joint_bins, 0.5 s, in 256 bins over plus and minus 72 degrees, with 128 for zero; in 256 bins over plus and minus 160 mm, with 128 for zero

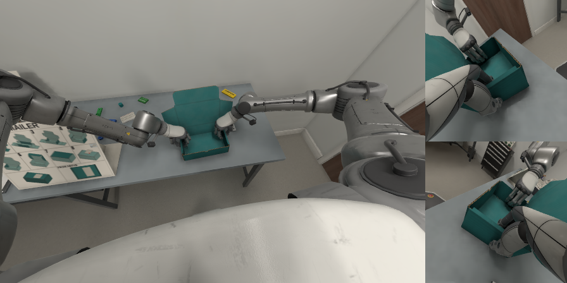R joints 52 58 -76 107 94 -42 -44, 540 -176 32, -1 0 -100, -2 100 0, 3, tips 17 39 134, 25 59 135, 7 59 135, -11 58 131. L joints 84 40 -128 102 30 2 42, 537 50 29, 0 0 -100, -3 100 0, 4, tips 18 -44 131, 25 -63 134, 6 -65 134, -11 -66 130. Torso joints 816. Base. Head -13 58. Camera 124 -17 680, 52 -12 -85, -23 -97 0

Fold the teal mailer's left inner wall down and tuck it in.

128 128 128 128 128 128 128 0 128 128 128 128 128 128 128 128 129 128 128 128 115 135 139 121 125 146 118 0 128 128 128 127 129 128 128 129 128 128 128 128 128 128 128 128 128 128
